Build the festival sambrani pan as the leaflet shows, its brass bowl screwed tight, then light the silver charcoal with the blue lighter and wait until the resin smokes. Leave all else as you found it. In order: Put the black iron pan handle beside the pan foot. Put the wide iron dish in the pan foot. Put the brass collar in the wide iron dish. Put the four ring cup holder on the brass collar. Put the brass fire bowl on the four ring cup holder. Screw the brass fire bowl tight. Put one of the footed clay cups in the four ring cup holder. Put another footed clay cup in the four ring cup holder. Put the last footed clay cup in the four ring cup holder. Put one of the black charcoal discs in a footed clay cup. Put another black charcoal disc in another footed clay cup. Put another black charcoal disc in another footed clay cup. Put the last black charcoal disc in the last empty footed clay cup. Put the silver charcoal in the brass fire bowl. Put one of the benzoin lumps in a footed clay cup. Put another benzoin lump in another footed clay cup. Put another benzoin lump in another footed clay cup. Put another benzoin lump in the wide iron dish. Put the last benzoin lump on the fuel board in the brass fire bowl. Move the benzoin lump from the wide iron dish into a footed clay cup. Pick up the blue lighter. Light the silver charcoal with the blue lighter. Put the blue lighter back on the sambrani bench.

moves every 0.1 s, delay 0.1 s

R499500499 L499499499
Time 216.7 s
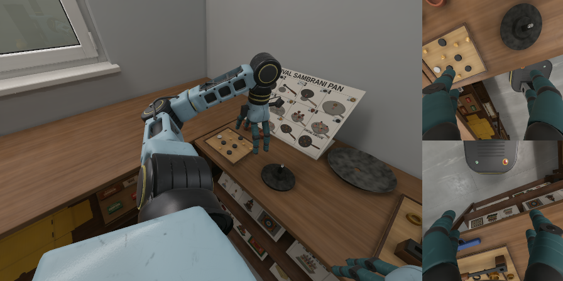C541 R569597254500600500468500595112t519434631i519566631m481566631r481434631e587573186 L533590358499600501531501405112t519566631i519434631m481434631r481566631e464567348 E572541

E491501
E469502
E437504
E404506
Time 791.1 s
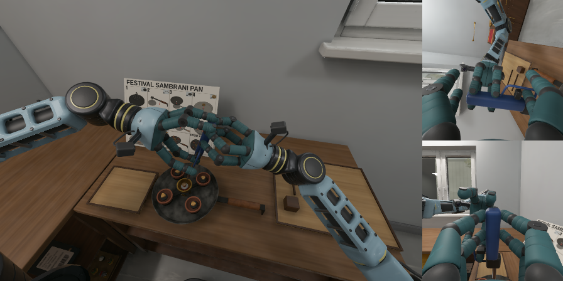C545 R500557316407469522523499597017t519484631i519518630m481516630r481483630e592605246 L495558308593529479468594488103t518560631i519440631m481440631r481560631e381552277 E512545

hold
hold
hold
hold
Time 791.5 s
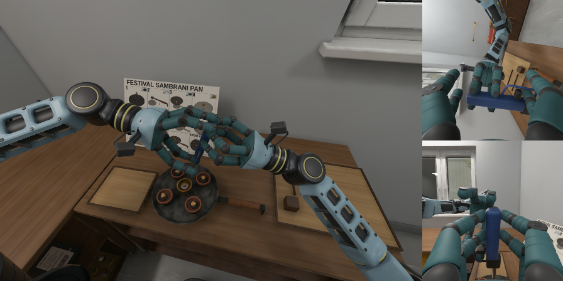C545 R500557316407469522523499597017t519484631i519518630m481516630r481483630e592605246 L495558308593529479468594488103t518560631i519440631m481440631r481560631e381552277 E512545

hold
hold
hold
hold
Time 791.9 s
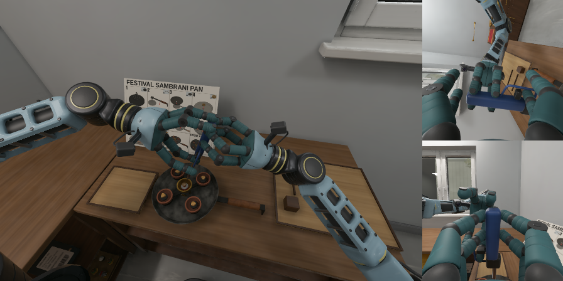C545 R500557316407469522523499597017t519484631i519518630m481516630r481483630e592605246 L495558308593529479468594488103t518560631i519440631m481440631r481560631e381552277 E512545

hold
hold
hold
hold
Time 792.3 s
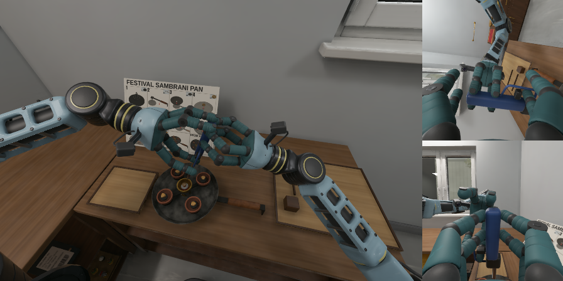C545 R500557316407469522523499597017t519484631i519518630m481516630r481483630e592605246 L495558308593529479468594488103t518560631i519440631m481440631r481560631e381552277 E512545

hold
hold
hold
hold
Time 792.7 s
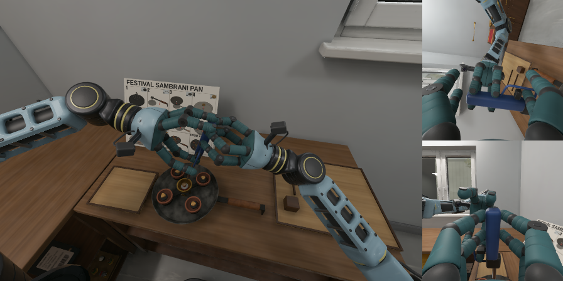C545 R500557316407469522523499597017t519484631i519518630m481516630r481483630e592605246 L495558308593529479468594488103t518560631i519440631m481440631r481560631e381552277 E512545

hold
hold
hold
hold
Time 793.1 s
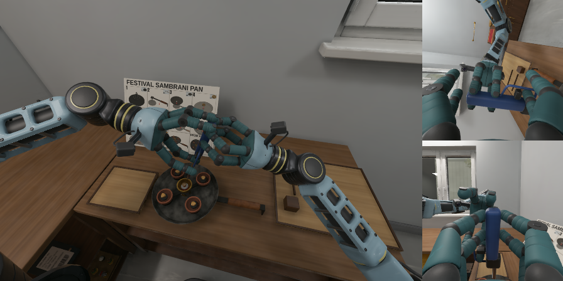C545 R500557316407469522523499597017t519484631i519518630m481516630r481483630e592605246 L495558308593529479468594488103t518560631i519440631m481440631r481560631e381552277 E512545

hold
hold
hold
hold
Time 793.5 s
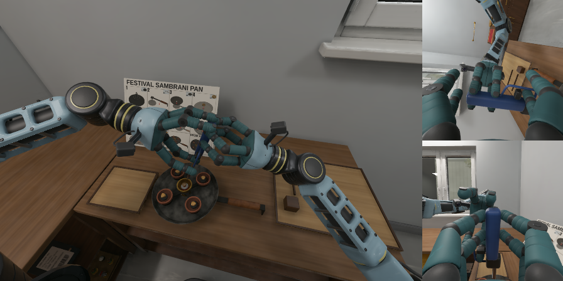C545 R500557316407469522523499597017t519484631i519518630m481516630r481483630e592605246 L495558308593529479468594488103t518560631i519440631m481440631r481560631e381552277 E512545

hold
hold
hold
hold
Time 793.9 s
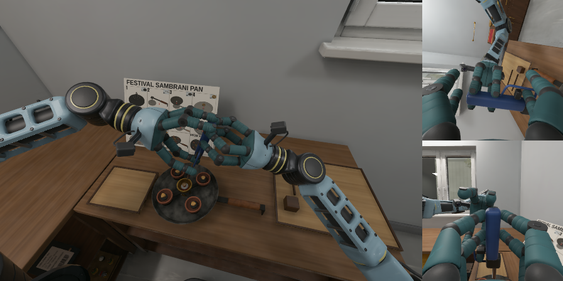C545 R500557316407469522523499597017t519484631i519518630m481516630r481483630e592605246 L495558308593529479468594488103t518560631i519440631m481440631r481560631e381552277 E512545

hold
Rt499524489i501461475r501540471
hold
hold
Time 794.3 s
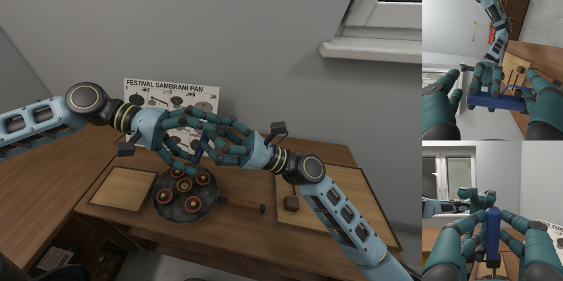C545 R500557316407469522523499597017t518484631i519517630m481516630r481483630e592605246 L495558308593529479468594488103t518560631i519440631m481440631r481560631e381552277 E512545

hold
hold
hold
hold
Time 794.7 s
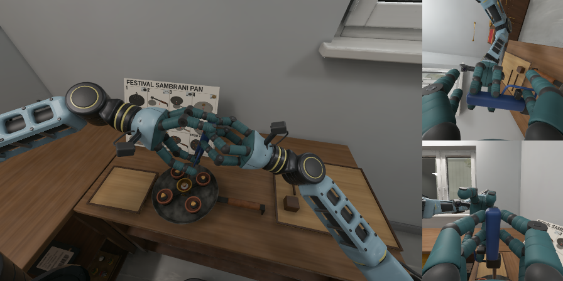C545 R500557316407469522523499597017t518484631i519517630m481516630r481483630e592605246 L495558308593529479468594488103t518560631i519440631m481440631r481560631e381552277 E512545

hold
hold
hold
hold
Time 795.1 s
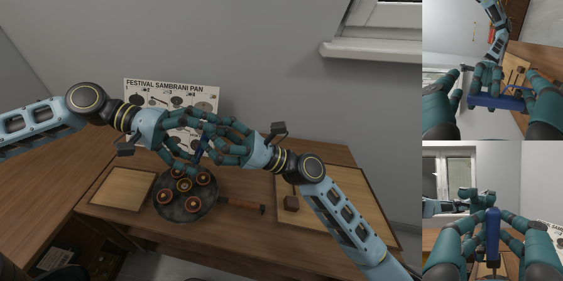C545 R500557316407469522523499597017t518484631i519517630m481516630r481483630e592605246 L495558308593529479468594488103t518560631i519440631m481440631r481560631e381552277 E512545

hold
hold
hold
hold
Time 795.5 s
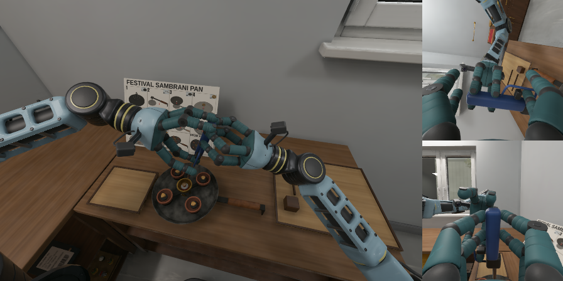C545 R500557316407469522523499597017t518484631i519517630m481516630r481483630e592605246 L495558308593529479468594488103t518560631i519440631m481440631r481560631e381552277 E512545

hold
hold
hold
hold
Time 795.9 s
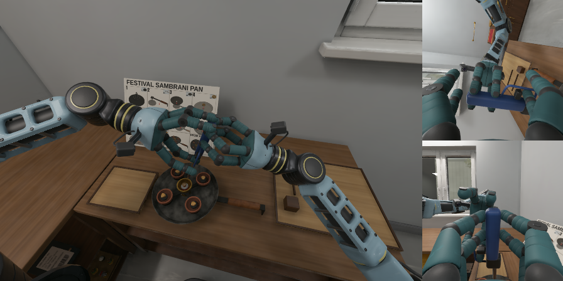C545 R500557316407469522523499597017t518484631i519517630m481516630r481483630e592605246 L495558308593529479468594488103t518560631i519440631m481440631r481560631e381552277 E512545

hold
hold
hold
hold
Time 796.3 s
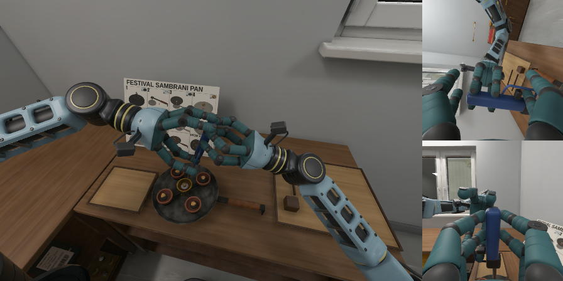C545 R500557316407469522523499597017t518484631i519517630m481516630r481483630e592605246 L495558308593529479468594488103t518560631i519440631m481440631r481560631e381552277 E512545

hold
hold
hold
hold
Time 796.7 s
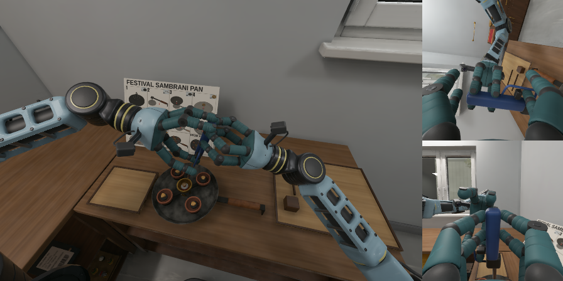C545 R500557316407469522523499597017t518484631i519517630m481516630r481483630e592605246 L495558308593529479468594488103t518560631i519440631m481440631r481560631e381552277 E512545

hold
hold
hold
hold
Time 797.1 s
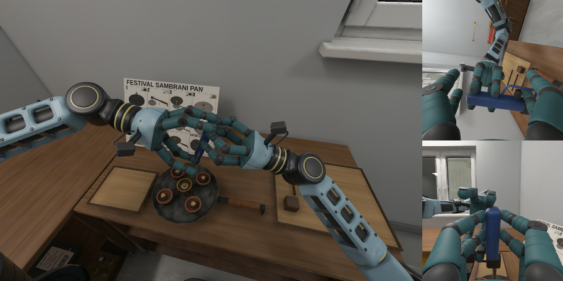C545 R500557316407469522523499597017t518484631i519517630m481516630r481483630e592605246 L495558308593529479468594488103t518560631i519440631m481440631r481560631e381552277 E512545

hold
hold
hold
hold
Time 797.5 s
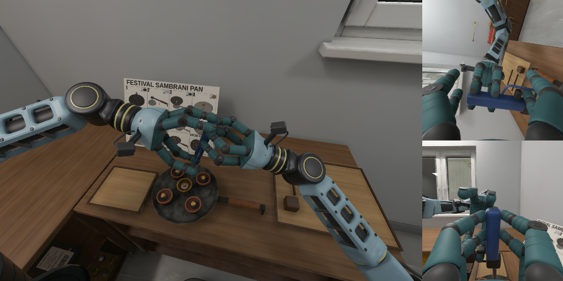C545 R500557316407469522523499597017t518484631i519517630m481516630r481483630e592605246 L495558308593529479468594488103t518560631i519440631m481440631r481560631e381552277 E512545

hold
hold
hold
hold
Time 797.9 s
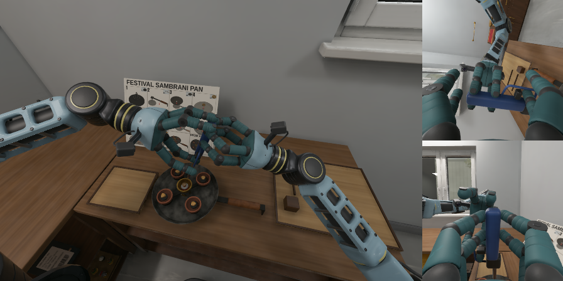C545 R500557316407469522523499597017t518484631i519517630m481516630r481483630e592605246 L495558308593529479468594488103t518560631i519440631m481440631r481560631e381552277 E512545

hold
hold
hold
hold
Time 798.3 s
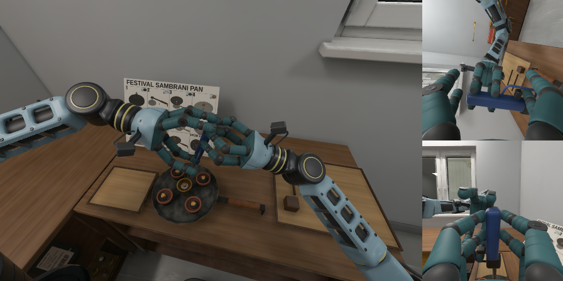C545 R500557316407469522523499597017t518484631i519517630m481516630r481483630e592605246 L495558308593529479468594488103t518560631i519440631m481440631r481560631e381552277 E512545

hold
hold
hold
hold
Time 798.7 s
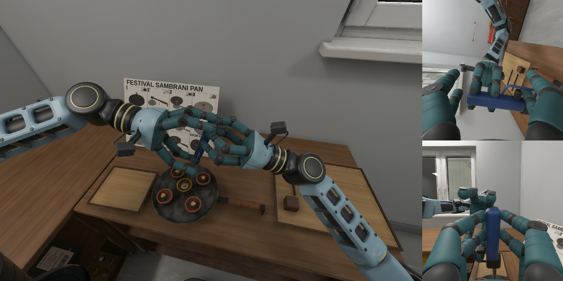C545 R500557316407469522523499597017t518484631i519517630m481516630r481483630e592605246 L495558308593529479468594488103t518560631i519440631m481440631r481560631e381552277 E512545

hold
hold
hold
hold
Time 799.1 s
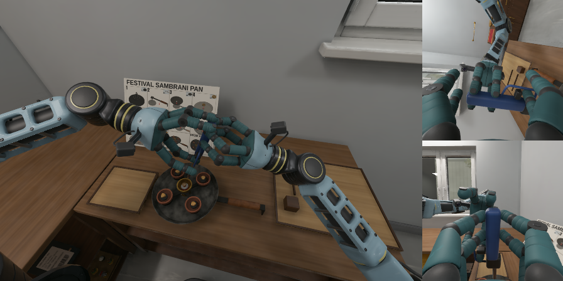C545 R500557316407469522523499597017t518484631i519517630m481516630r481483630e592605246 L495558308593529479468594488103t518560631i519440631m481440631r481560631e381552277 E512545

hold
hold
hold
hold
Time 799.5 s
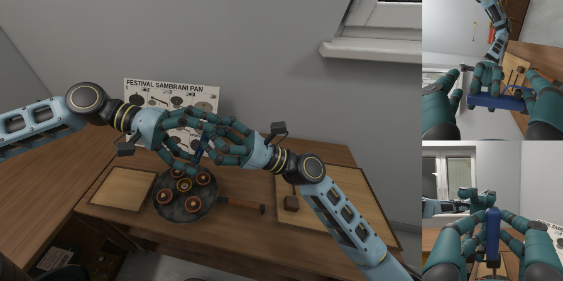C545 R500557316407469522523499597017t518484631i519517630m481516630r481483630e592605246 L495558308593529479468594488103t518560631i519440631m481440631r481560631e381552277 E512545

hold
hold
hold
hold
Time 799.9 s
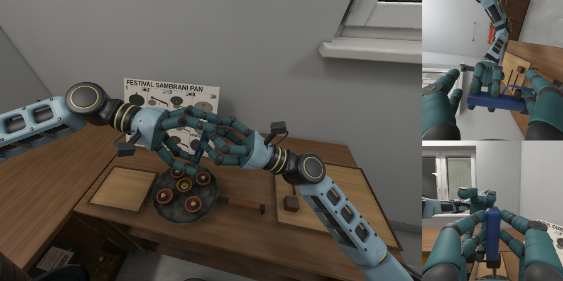C545 R500557316407469522523499597017t518484631i519517630m481516630r481483630e592605246 L495558308593529479468594488103t518560631i519440631m481440631r481560631e381552277 E512545

hold
hold
hold
hold
